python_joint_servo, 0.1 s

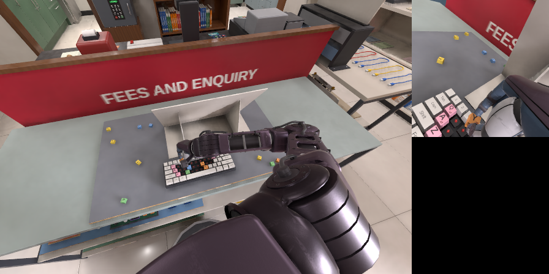R joints 27 57 -57 132 23 -64 72, 394 -118 89, -2 26 -97, 100 6 0, 4, tips 12 27 105, 13 50 106, 6 37 55, -9 35 49, -18 35 44. Torso joints 664. Base. Head -34 54. Camera 111 -43 626, 49 -32 -81, -55 -83 0
arm.servo_j([0.468, 0.990, -0.999, 2.311, 0.405, -1.123, 1.264])
arm.gripper.move(0.004)
arm.move_thumb(0.012, 0.027, 0.105)
arm.move_index(0.013, 0.050, 0.106)
arm.move_middle(0.006, 0.037, 0.055)
arm.move_ring(-0.009, 0.035, 0.049)
arm.move_little(-0.018, 0.035, 0.044)
torso.move(0.664)
base.move(0.000, 0.000, 0.000)
head.move(-0.586, 0.948)

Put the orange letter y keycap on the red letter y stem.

arm.servo_j([0.363, 1.054, -0.966, 2.378, 0.249, -1.230, 1.526])
arm.gripper.move(0.000)
arm.move_thumb(0.013, 0.035, 0.103)
arm.move_index(0.014, 0.043, 0.103)
arm.move_middle(0.005, 0.037, 0.055)
arm.move_ring(-0.008, 0.035, 0.049)
arm.move_little(-0.018, 0.034, 0.045)
